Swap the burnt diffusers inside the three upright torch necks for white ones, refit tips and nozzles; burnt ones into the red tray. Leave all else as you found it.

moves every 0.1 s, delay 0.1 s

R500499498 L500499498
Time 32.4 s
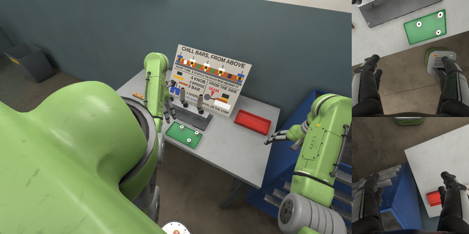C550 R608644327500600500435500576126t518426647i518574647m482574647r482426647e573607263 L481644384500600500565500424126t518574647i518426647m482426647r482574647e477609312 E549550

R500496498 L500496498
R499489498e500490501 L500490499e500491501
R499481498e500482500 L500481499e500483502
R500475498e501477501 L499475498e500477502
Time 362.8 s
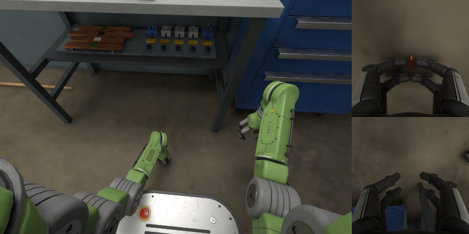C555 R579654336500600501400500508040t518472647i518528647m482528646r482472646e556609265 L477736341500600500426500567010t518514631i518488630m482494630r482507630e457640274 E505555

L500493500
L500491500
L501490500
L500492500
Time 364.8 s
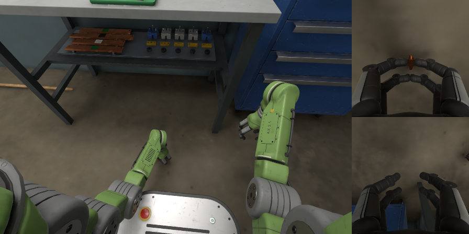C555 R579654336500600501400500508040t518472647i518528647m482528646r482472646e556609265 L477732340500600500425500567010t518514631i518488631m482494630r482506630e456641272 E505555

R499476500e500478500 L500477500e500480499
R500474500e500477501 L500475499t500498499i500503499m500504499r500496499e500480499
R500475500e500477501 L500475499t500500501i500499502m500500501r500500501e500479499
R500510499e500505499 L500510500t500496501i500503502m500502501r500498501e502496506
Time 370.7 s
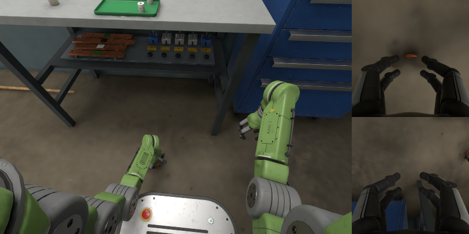C555 R579654336500600501400500508040t518472647i518528647m482528646r482472646e556609265 L467739338500600500438499422046t518531646i518469646m482469647r482531646e454642270 E505555

L500504500
L500505499
L500505499
L500504499
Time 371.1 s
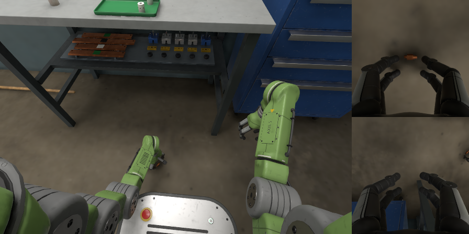C555 R579654336500600501400500508040t518472647i518528647m482528646r482472646e556609265 L467742337500600500439499421046t518531646i518469646m482469647r482531646e454642271 E505555

L500502500
L500501501
L500501501
L500501500
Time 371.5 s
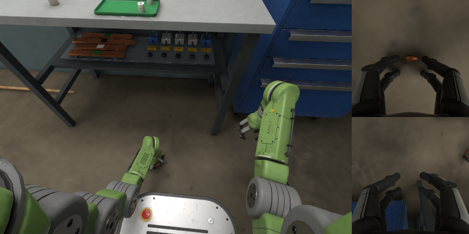C555 R579654336500600501400500508040t518472647i518528647m482528646r482472646e556609265 L467743337500600499439499421046t518531646i518469646m482469647r482531646e454642272 E505555

L500501499
L500501499
L500501500
L500502500
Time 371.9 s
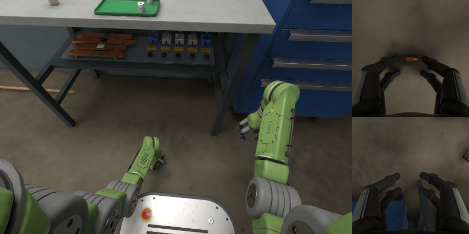C555 R579654336500600501400500508040t518472647i518528647m482528646r482472646e556609265 L467743337500600500439499421046t518531646i518469646m482470647r482531646e454642272 E505555

L500503500m500499500
L500499499
L499499499
hold
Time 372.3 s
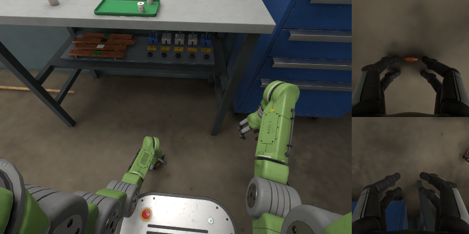C555 R579654336500600501400500508040t518472647i518528647m482528646r482472646e556609265 L467743337500600500439500421046t518531646i518469646m482470647r482531646e454642272 E505555

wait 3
Lm500499500
L500501499
hold
L500502499
Lm500498500
L500501499500500500500
Lt500496500i500504500m500503500r500496500
hold
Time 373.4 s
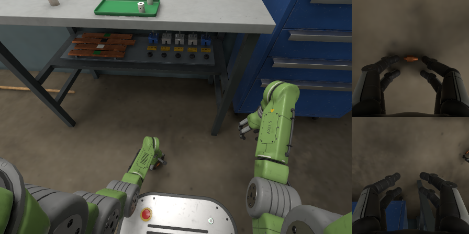C555 R579654336500600501400500508040t518472647i518528647m482528646r482472646e556609265 L467744338500600500439500421045t518531646i518470646m482469646r482531646e454642272 E505555

Lt500496500m500504500
Lt500496500i500505500m500504500r500495500
Lt500496500m500504500r500495500
Lt500496500m500504500r500495500
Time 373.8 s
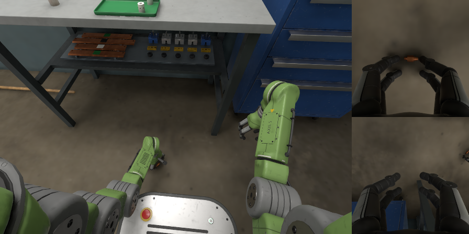C555 R579654336500600501400500508040t518472647i518528647m482528646r482472646e556609265 L467743338500600500439500421038t518525646i518471646m482474646r482528646e454642272 E505555

L499502498t500496500i500505500m500504500r500495500
Lt500496500m500504500r500495500
Lt500496500m500504500r500495500
L499502498t500496501m500504501r500495500
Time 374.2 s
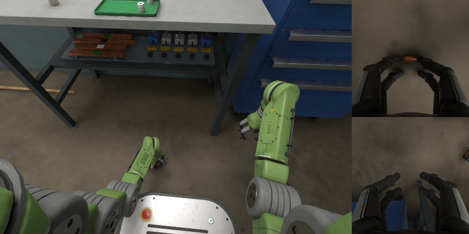C555 R579654336500600501400500508040t518472647i518528647m482528646r482472646e556609265 L467743338500600500439500421033t518520646i518471647m482479646r482525647e454642273 E505555

Lt500496501i500506500m500504501r500494500
Lt500495500m500505500
Lt500494500m500506500r500494500
L499501499t500499499i500502499m500506499r500493499
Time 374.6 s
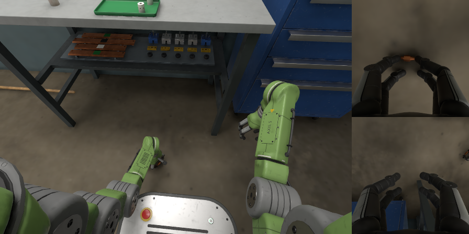C555 R579654336500600501400500508040t518472647i518528647m482528646r482472646e556609265 L467743338500600500439500421028t518515647i518472647m482484647r482524647e454642272 E505555

Lm500505500r500493499
L500501499m500505500r500493499
L500501499i500501500m500505500r500494500
Lm500505500r500495500
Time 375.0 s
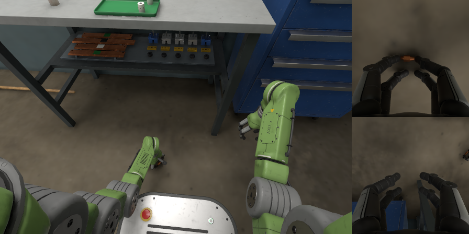C555 R579654336500600501400500508040t518472647i518528647m482528646r482472646e556609265 L467743338500600500439500421029t518516647i518471647m482490647r482516647e454642272 E505555

Lm500505500r500495500
Lr500495500
L499502498r500495500
Lm500504499r500495500
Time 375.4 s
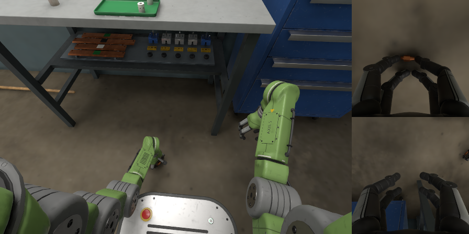C555 R579654336500600501400500508040t518472647i518528647m482528646r482472646e556609265 L467743338500600500439500421029t518516647i518471647m482492647r482510647e454642272 E505555

Lr500495500
Lt500496498i500507498m500508496r500495497
Lt500492497i500514496m500514493r500490494
Lt500489496i500518495m500519491r500486492
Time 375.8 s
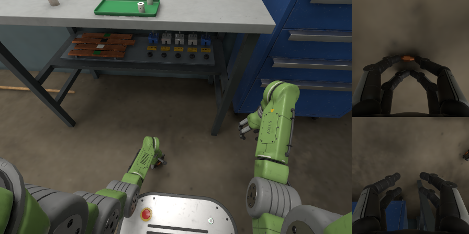C555 R579654336500600501400500508040t518472647i518528647m482528646r482472646e556609265 L467743338500600500438500421027t518515646i518472646m482493647r482506646e454642272 E505555

L500499499
L499497499m500516492
L499494500t500490496
L500492500
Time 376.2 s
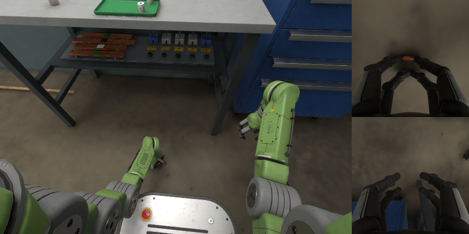C555 R579654336500600501400500508040t518472647i518528647m482528646r482472646e556609265 L467743337500600500439500421025t518514646i518473646m482496646r482506646e454642272 E505555

L501492500
L501493500
hold
hold
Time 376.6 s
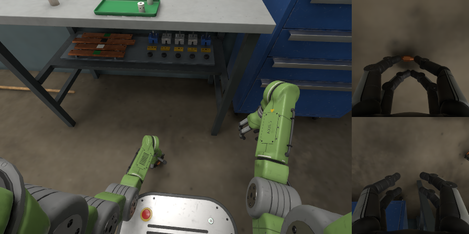C555 R579654336500600501400500508040t518472647i518528647m482528646r482472646e556609265 L467740337500600500439500421025t518514646i518473646m482496646r482506646e454642270 E505555

hold
L500499500
R500495500e500496500 L500495500e500496500
R500488500e500489500 L500488500e500489500
R500482499e500483500 L500483500e500482501
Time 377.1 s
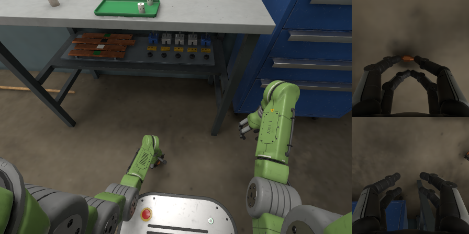C555 R579653336500600501400500508040t518472647i518528647m482528646r482472646e556609265 L467740337500600500439500421025t518514646i518473646m482496646r482506646e454643270 E505555

R500482499e500483500 L500482500e500481501
R500488500e500488500 L500487500e500487501
hold
hold
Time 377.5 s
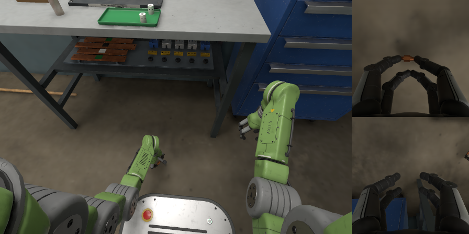C555 R579654336500600501400500508040t518472647i518528647m482528646r482472646e556609265 L467740337500600500439500421025t518514646i518473646m482496646r482506646e454642270 E505555

hold
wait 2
R500499499
R500497499 L500497500
R500493499e500494500 L500494500e500494500
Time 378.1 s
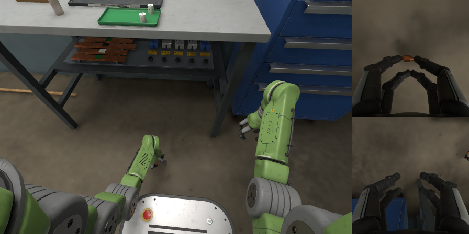C555 R579653336500600501400500508040t518472647i518528647m482528646r482472646e556609265 L467740337500600500439500421025t518514646i518473646m482496646r482506646e454642270 E505555

R499490500e500490500 L500490500e500489501
R499487500e500487501 L500487500e500486501
R500485499e500485500 L500485499e500484500
R500481499e500482500 L500482499e500481500
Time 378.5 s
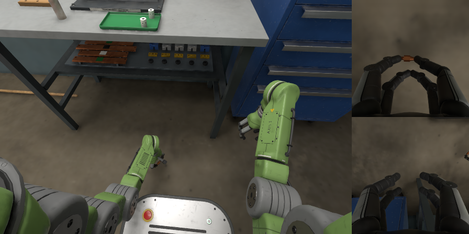C555 R579653336500600501400500508040t518472647i518528647m482528646r482472646e556609265 L467740337500600500439500421025t518514646i518473646m482496646r482506646e454643270 E505555

R500478500e500480501 L500478500e500480500
R500476500e500478501 L499476500e500480499
R500474500e500477501 L499475500e499480498
R500476499e500478501 L500476500e500480499
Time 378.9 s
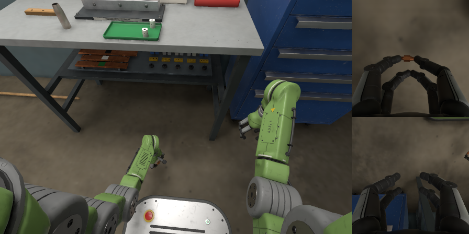C555 R579652336500600501400500508040t518472647i518528647m482528646r482472646e556609265 L467739337500600500439500421025t518514646i518473646m482496646r482506646e454643269 E505555

R500479499e500480500 L500479500e500479501
R500480499e500480500 L500479500e500479501
R500479500e500479501 L500479500e500479500
R499479499e500480501 L500479499e500480500
